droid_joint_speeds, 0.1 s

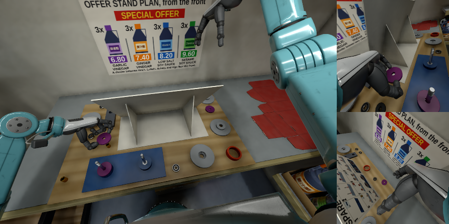R joints 94 23 -32 55 63 -111 9, 579 -232 361, -33 15 -93, 90 34 -26, 96, tips 15 -12 123, 21 106 124, 4 106 125. L joints 19 37 -6 114 78 -85 -5, 398 193 100, -27 -37 -89, -74 67 -6, 28, tips 17 -18 107, 16 -77 108, 6 -45 63. Torso joints 353. Base. Camera 130 -13 526, 65 -11 -75, -16 -99 0

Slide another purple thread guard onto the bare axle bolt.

[-0.01, 0.01, 0.00, 0.02, 0.00, -0.01, 0.01, 0.00, 0.000, 0.000, 0.000, 0.000, 0.000, 0.000, 0.000, 0.000, 0.000, 0.01, -0.09, -0.25, 0.51, -0.01, -0.11, 0.26, 0.87, 0.000, 0.000, 0.000, 0.000, 0.000, 0.000, 0.000, 0.000, 0.000, 0.000, 0.000, 0.000, 0.00]
